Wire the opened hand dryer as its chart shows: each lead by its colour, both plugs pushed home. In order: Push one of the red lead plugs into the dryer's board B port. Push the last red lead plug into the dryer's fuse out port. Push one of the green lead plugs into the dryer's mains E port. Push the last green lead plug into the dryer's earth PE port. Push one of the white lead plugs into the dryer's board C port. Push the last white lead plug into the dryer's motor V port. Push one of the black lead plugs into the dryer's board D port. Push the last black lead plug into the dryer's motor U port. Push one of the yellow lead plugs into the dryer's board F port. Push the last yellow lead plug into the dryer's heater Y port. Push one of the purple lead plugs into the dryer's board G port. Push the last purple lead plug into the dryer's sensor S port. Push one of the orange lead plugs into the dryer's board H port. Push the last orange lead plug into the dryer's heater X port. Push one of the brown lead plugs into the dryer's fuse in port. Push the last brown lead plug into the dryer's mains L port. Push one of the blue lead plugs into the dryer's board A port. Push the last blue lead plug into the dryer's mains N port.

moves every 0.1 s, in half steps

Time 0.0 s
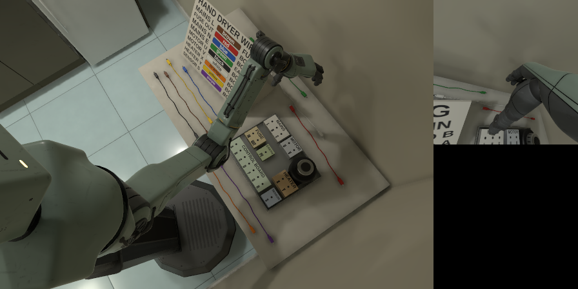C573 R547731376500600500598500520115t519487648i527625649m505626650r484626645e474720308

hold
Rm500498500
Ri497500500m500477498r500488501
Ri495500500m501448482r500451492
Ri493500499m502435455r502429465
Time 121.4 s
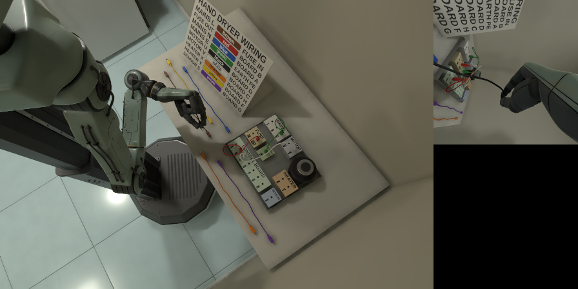C573 R464736340544534417588467533000t517547648i522570651m508554575r486552567e402741293

R505398459494536471500
R501412464496534474500
R500428469496530479500
R501444476498526482500
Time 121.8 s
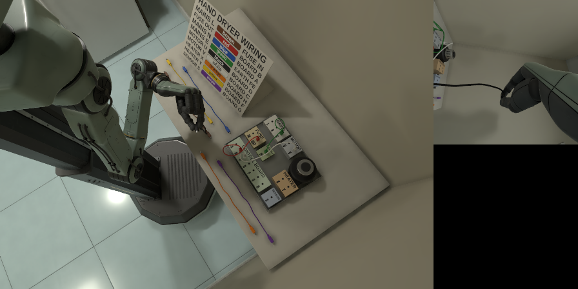C573 R464713330525525406585449509000t517546648i522570651m508554575r486552567e398745304

R502454480498524485500
R503460482499522487500
R504464483500522488500
R501462483503524489500t510533485
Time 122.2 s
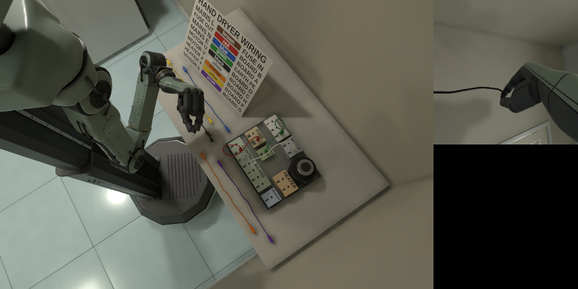C573 R464704326510524403580440494000t517546648i522570651m508554575r486552567e399747314

R503460482503528489500
R508456471505536490500
R512454462511542491500
R517464455515540493500
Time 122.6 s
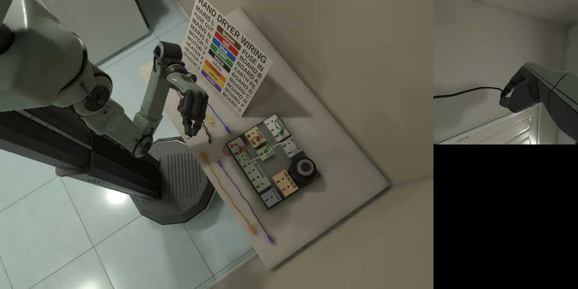C573 R464694320485530406570436469000t519546648i522570651m508554575r486552567e407749331

R522478449517536497500
R530488442520530497500
R537496435520522495500
R543502429520516495500
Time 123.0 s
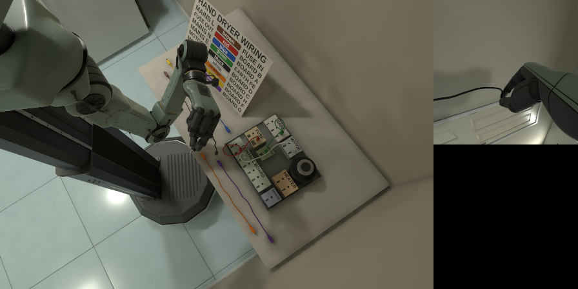C573 R470692307464543417558441444000t519546649i522570651m508554575r486552567e422747341

R546504422521508492500
R549506416520502487500
R550508413519500486500t510534484i506466484
R548508410519498486500
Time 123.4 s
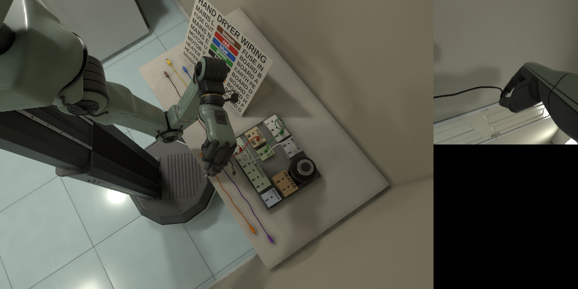C573 R479693292463557427551446433000t519546649i522570651m508554575r486552567e436744339

R544508407518494484500
R540510405518492484500
R531514408520488487500t505534484
R521516412520484490500
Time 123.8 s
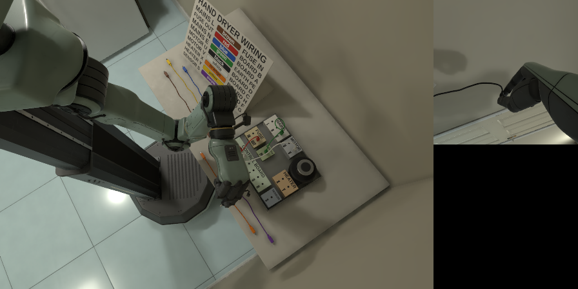C573 R489696269471572437547454425000t525546649i521570651m508554575r486552567e444741329

R516516415521482492500t503534484
R510514421521480496500
R505514429520474502500
R501516433520470502500t502534484
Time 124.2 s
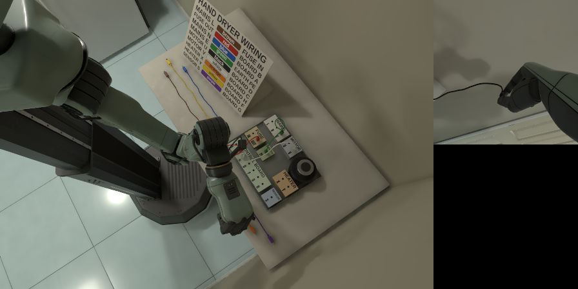C573 R491700251481582446558465426000t524546649i521570651m508554575r486552567e447739316

R496516444519470500500
R491516454519468500500
R487516459521466499500
R482516467520468495500t502533485
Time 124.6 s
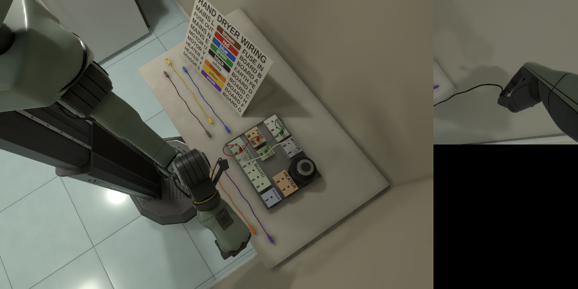C573 R490703240491589456574476437000t524546649i521570651m508554575r486552567e443737302

R476512477522474486500
R472508485523478481500
R467508488523480481500t501534484
R454520498526482482500
